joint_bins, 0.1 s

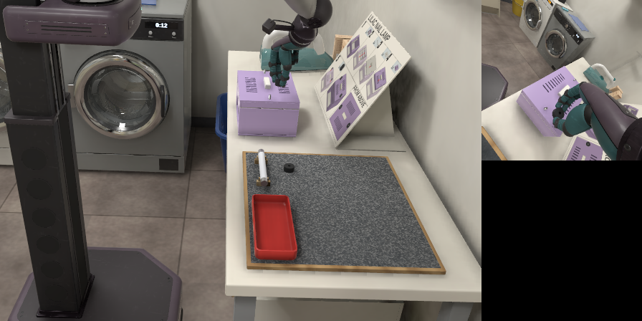R joints 32 68 42 84 -8 54 -111, 517 60 167, 0 -1 -100, -35 94 -1, 17, tips 15 29 124, 23 61 125, 6 61 125, -10 43 56, -22 42 51. Torso joints 878. Base. Camera 369 -1260 685, 4 86 -50, 100 -1 5

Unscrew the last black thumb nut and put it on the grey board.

138 125 125 140 139 100 143 6 128 128 128 128 128 128 128 128 128 128 128 128 128 128 128 128 128 128 128
